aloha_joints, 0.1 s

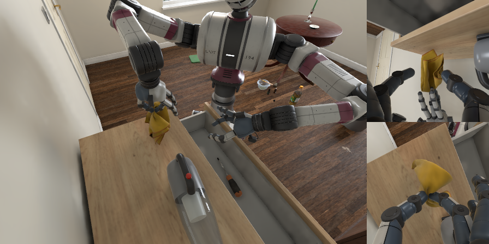R joints 127 28 60 82 -55 -98 -71, 525 -209 374, -22 -13 -97, -42 91 -3, 0, tips 0 -9 145, 23 78 145, 0 8 147, -23 77 145. L joints 82 48 98 111 -61 -43 -134, 487 13 298, 0 -85 -52, 100 0 0, 44, tips 0 32 145, 23 -103 129, 0 -30 146, -23 -101 131. Torso joints 241. Camera 962 45 826, -65 -21 -73, -31 95 0
[1.429, 0.840, 1.705, 1.930, -1.062, -0.746, -2.332, 0.35, 0.000, 0.032, 0.145, 0.023, -0.103, 0.129, 0.000, -0.030, 0.146, -0.023, -0.101, 0.131, 2.217, 0.493, 1.044, 1.433, -0.962, -1.706, -1.231, 0.00, 0.000, -0.009, 0.145, 0.023, 0.078, 0.145, 0.000, 0.008, 0.147, -0.023, 0.077, 0.145, 0.241]

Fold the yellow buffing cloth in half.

[1.386, 0.761, 1.731, 1.876, -1.048, -0.678, -2.356, 0.35, 0.000, 0.032, 0.145, 0.023, -0.103, 0.129, 0.000, -0.030, 0.146, -0.023, -0.103, 0.128, 2.280, 0.478, 1.054, 1.425, -0.958, -1.783, -1.317, 0.00, 0.000, 0.018, 0.128, 0.023, 0.078, 0.145, 0.000, -0.033, 0.117, -0.023, 0.077, 0.145, 0.241]
